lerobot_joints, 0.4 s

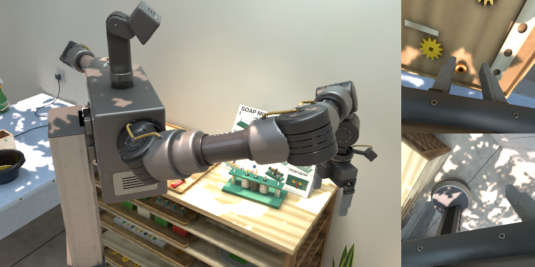R joints 121 42 -115 97 -84 22 141, 532 -353 373, 0 0 -100, 0 -100 0, 110. L joints 86 114 -127 87 -50 4 17, 73 735 81, 0 0 -100, -72 -69 0, 38. Torso joints 898. Base. Camera -66 -1075 1029, 27 84 -47, 95 -30 2
{"right_j1.pos": 120.6, "right_j2.pos": 41.8, "right_j3.pos": -115.0, "right_j4.pos": 96.7, "right_j5.pos": -83.8, "right_j6.pos": 21.9, "right_j7.pos": 141.2, "right_grip.pos": 100, "left_j1.pos": 85.6, "left_j2.pos": 114.3, "left_j3.pos": -126.5, "left_j4.pos": 86.8, "left_j5.pos": -49.7, "left_j6.pos": 4.0, "left_j7.pos": 17.3, "left_grip.pos": 34, "t1.pos": 897.7, "forward.pos": 0.0, "left.pos": 0.0, "turn_left.pos": 0.0}

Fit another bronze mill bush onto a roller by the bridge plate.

{"right_j1.pos": 120.6, "right_j2.pos": 41.8, "right_j3.pos": -115.0, "right_j4.pos": 96.7, "right_j5.pos": -83.8, "right_j6.pos": 21.8, "right_j7.pos": 141.1, "right_grip.pos": 100, "left_j1.pos": 88.4, "left_j2.pos": 112.2, "left_j3.pos": -135.4, "left_j4.pos": 77.1, "left_j5.pos": -43.9, "left_j6.pos": 9.9, "left_j7.pos": 12.9, "left_grip.pos": 34, "t1.pos": 898.0, "forward.pos": 0.3, "left.pos": 0.0, "turn_left.pos": 0.0}
